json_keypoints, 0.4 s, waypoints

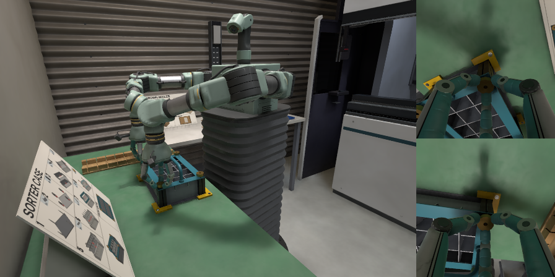R 505 -122 93, 0 1 -100, -52 -85 0, 21, tips 0 -19 145, 16 9 145, -16 9 145. L 549 115 91, 0 0 -100, 99 -11 0, 21, tips 0 19 145, 16 -9 145, -17 -8 145. Base. Camera 840 749 472, -59 -74 -32, -78 63 -3
{"right": {"points": [505.4, -122.4, 213.0, 515.8, -104.3, 93.1, 494.4, -139.2, 93.0], "thumb": [0.0, -18.7, 145.4], "index": [15.7, 9.2, 144.9], "middle": [-16.3, 8.8, 145.4]}, "left": {"points": [549.4, 114.6, 211.3, 569.5, 112.6, 91.2, 528.9, 117.3, 91.3], "thumb": [0.0, 18.8, 145.1], "index": [15.5, -9.0, 145.2], "middle": [-16.8, -8.2, 145.2]}, "base": [0.0, 0.0, 0.000]}

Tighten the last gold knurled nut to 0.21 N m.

{"right": {"points": [504.7, -122.4, 213.0, 518.5, -121.3, 93.1, 491.7, -122.2, 93.0], "thumb": [0.0, -4.7, 138.5], "index": [-1.6, -0.2, 135.1], "middle": [2.6, -0.3, 134.4]}, "left": {"points": [547.9, 114.8, 212.3, 553.4, 103.4, 92.3, 542.4, 126.8, 92.3], "thumb": [0.0, 4.9, 138.2], "index": [-2.3, 0.7, 134.4], "middle": [3.1, -0.2, 134.3]}, "base": [-0.1, -0.2, -0.001]}
